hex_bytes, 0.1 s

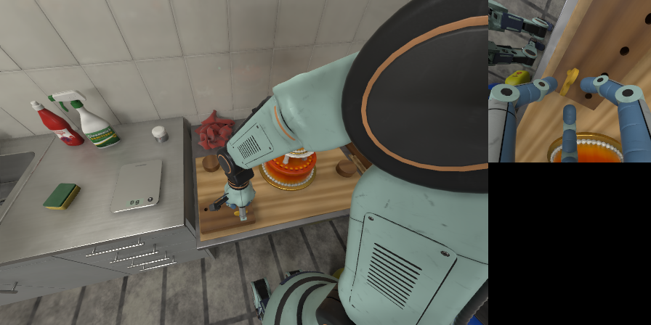R -13 570 249, 2 100 -8, -20 8 98, 36, tips 0 -25 146, 20 12 146, -25 14 146. Base. Camera 686, 0 79 62, 100 0 0

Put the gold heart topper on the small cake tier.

800804830800800800CF280082E7F17C27DA7E582C7E97E6800800800
